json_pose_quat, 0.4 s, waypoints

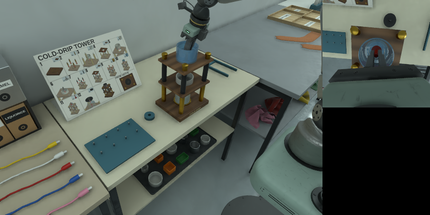R 569 65 284, 26 5 -96, 18 -98 0, 11. Base. Camera 28 672 690, 57 -49 -66, -65 -76 1
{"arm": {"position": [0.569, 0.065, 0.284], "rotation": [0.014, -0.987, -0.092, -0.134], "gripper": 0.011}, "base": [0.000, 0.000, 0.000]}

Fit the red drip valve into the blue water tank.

{"arm": {"position": [0.569, 0.065, 0.283], "gripper": 0.026}}
